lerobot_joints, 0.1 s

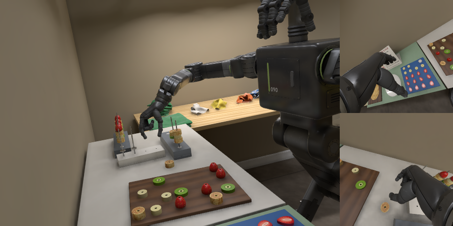R joints 82 68 -86 115 -124 56 -98, 502 -263 146, 11 36 -93, 95 -31 0, 26, tips 15 18 124, 15 76 125, 6 44 74, -10 40 66, -22 39 60. L joints 118 62 -56 104 91 -115 40, 362 327 484, 0 0 -100, -100 1 0, 96, tips 15 12 123, 21 -106 124, 4 -106 125, -13 -107 122, -28 -104 102. Torso joints 336. Base. Camera 785 761 480, -33 -91 -23, -92 37 -13
{"right_j1.pos": 82.3, "right_j2.pos": 68.2, "right_j3.pos": -86.4, "right_j4.pos": 114.7, "right_j5.pos": -124.5, "right_j6.pos": 55.6, "right_j7.pos": -98.1, "right_grip.pos": 27, "right_thumb_x.pos": 15.1, "right_thumb_y.pos": 18.5, "right_thumb_z.pos": 124.4, "right_index_x.pos": 15.2, "right_index_y.pos": 75.6, "right_index_z.pos": 124.9, "right_middle_x.pos": 6.2, "right_middle_y.pos": 43.8, "right_middle_z.pos": 73.9, "right_ring_x.pos": -9.7, "right_ring_y.pos": 39.9, "right_ring_z.pos": 65.5, "right_little_x.pos": -21.5, "right_little_y.pos": 39.2, "right_little_z.pos": 59.7, "left_j1.pos": 117.9, "left_j2.pos": 62.1, "left_j3.pos": -56.2, "left_j4.pos": 103.7, "left_j5.pos": 91.4, "left_j6.pos": -115.3, "left_j7.pos": 40.2, "left_grip.pos": 100, "left_thumb_x.pos": 15.0, "left_thumb_y.pos": 12.0, "left_thumb_z.pos": 123.1, "left_index_x.pos": 21.1, "left_index_y.pos": -105.7, "left_index_z.pos": 124.2, "left_middle_x.pos": 4.0, "left_middle_y.pos": -106.2, "left_middle_z.pos": 125.3, "left_ring_x.pos": -12.5, "left_ring_y.pos": -106.9, "left_ring_z.pos": 121.5, "left_little_x.pos": -28.1, "left_little_y.pos": -104.4, "left_little_z.pos": 102.2, "t1.pos": 335.5, "forward.pos": 0.0, "left.pos": 0.0, "turn_left.pos": 0.0}

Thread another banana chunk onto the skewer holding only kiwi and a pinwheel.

{"right_j1.pos": 80.6, "right_j2.pos": 59.2, "right_j3.pos": -86.6, "right_j4.pos": 108.9, "right_j5.pos": -128.3, "right_j6.pos": 56.4, "right_j7.pos": -94.6, "right_grip.pos": 27, "right_thumb_x.pos": 15.1, "right_thumb_y.pos": 18.6, "right_thumb_z.pos": 124.8, "right_index_x.pos": 15.1, "right_index_y.pos": 75.9, "right_index_z.pos": 125.4, "right_middle_x.pos": 6.2, "right_middle_y.pos": 43.9, "right_middle_z.pos": 73.7, "right_ring_x.pos": -9.8, "right_ring_y.pos": 39.6, "right_ring_z.pos": 65.1, "right_little_x.pos": -21.2, "right_little_y.pos": 39.3, "right_little_z.pos": 59.1, "left_j1.pos": 117.9, "left_j2.pos": 62.1, "left_j3.pos": -56.2, "left_j4.pos": 103.7, "left_j5.pos": 91.4, "left_j6.pos": -115.3, "left_j7.pos": 40.2, "left_grip.pos": 100, "left_thumb_x.pos": 15.0, "left_thumb_y.pos": 12.0, "left_thumb_z.pos": 123.1, "left_index_x.pos": 21.1, "left_index_y.pos": -105.6, "left_index_z.pos": 124.2, "left_middle_x.pos": 4.0, "left_middle_y.pos": -106.2, "left_middle_z.pos": 125.3, "left_ring_x.pos": -12.6, "left_ring_y.pos": -106.9, "left_ring_z.pos": 121.5, "left_little_x.pos": -28.2, "left_little_y.pos": -104.4, "left_little_z.pos": 102.2, "t1.pos": 335.5, "forward.pos": -0.2, "left.pos": -0.1, "turn_left.pos": 0.0}
